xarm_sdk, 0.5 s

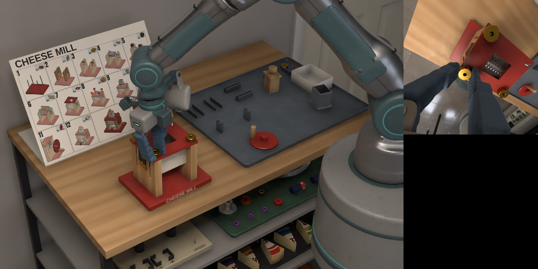R 391 418 153, 3 -10 -99, 33 -94 11, 24. Base. Camera -759 1073 1165, 67 -46 -59, -56 -83 1
arm.set_servo_cartesian([391.3, 417.8, 153.3, 173.9, 0.1, 19.2])
arm.set_gripper_position(229)
base.move(0.0, 0.0, 0.0)

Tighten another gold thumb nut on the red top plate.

arm.set_servo_cartesian([383.6, 417.7, 153.8, 173.8, 0.1, -16.5])
arm.set_gripper_position(0)
base.move(0.0, -0.2, 0.0)
